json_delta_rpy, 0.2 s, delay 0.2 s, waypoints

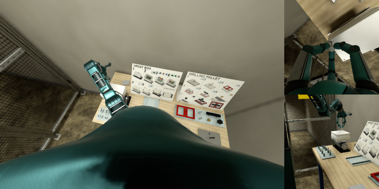R 551 316 200, 0 0 -100, -97 -24 0, 14, tips 0 -16 152, 13 8 151, -13 7 152. Base. Camera 93 1 853, 45 1 -89, 1 -100 0

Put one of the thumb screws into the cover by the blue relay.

{"arm": {"position": {"x": -0.9, "y": -0.4, "z": -5.7}, "rotation": {"roll": 0.0, "pitch": -0.3, "yaw": -0.6}, "grip": 0.00, "thumb": {"thumb_x": 0.0, "thumb_y": 11.4, "thumb_z": -5.6}, "index": {"index_x": -14.5, "index_y": -8.5, "index_z": -8.5}, "middle": {"middle_x": 15.4, "middle_y": -9.2, "middle_z": -9.4}}}
